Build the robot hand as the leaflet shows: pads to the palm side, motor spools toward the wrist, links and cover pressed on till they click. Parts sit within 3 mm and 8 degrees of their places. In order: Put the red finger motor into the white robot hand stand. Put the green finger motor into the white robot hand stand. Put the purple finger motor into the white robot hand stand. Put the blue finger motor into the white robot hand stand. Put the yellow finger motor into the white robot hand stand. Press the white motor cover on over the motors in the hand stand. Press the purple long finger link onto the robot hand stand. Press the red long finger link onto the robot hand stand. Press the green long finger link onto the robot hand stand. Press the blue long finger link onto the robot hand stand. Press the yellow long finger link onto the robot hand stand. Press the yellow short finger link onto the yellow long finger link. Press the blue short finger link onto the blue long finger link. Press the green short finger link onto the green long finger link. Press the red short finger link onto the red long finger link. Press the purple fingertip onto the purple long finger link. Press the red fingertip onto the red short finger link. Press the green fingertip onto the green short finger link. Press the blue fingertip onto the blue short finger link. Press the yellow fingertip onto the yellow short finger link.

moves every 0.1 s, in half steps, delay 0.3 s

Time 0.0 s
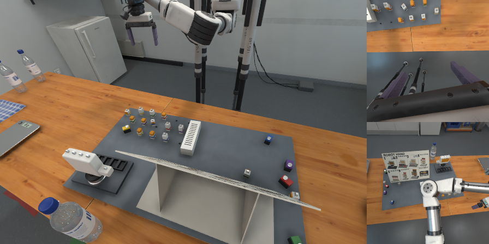C544 R447572461500600499402500520110e513544408

hold
R514494504e512486499
R533486510e530464496
R554484516e553444495
R568488520e564442494
R560502518e551468494
R537516510
R515520505
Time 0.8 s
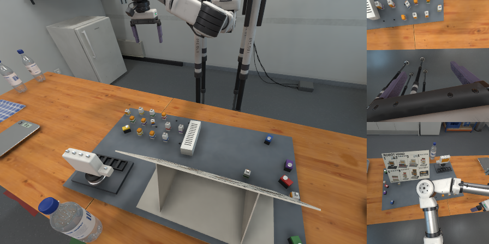C544 R455570463500600499402500520110e519538408

hold
R502502501
hold
hold
hold
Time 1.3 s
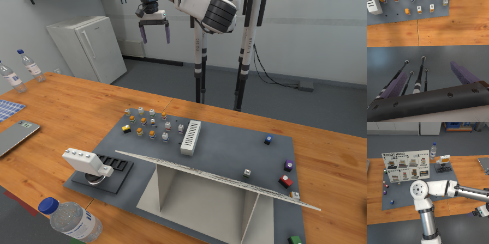C544 R461572465500600499402500520110e526535406

B504504497
B509511493
B516519488
B522526484
B527532480
B531536476
B535539474
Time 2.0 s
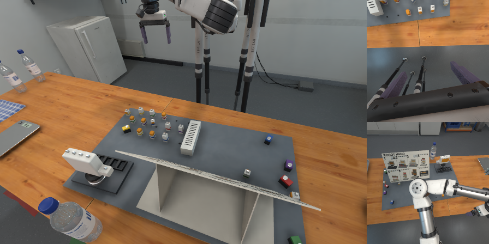C544 R463572463500600499402500522110e527535403

B537541473
B537542473
B535541473
B533539474
B530535477
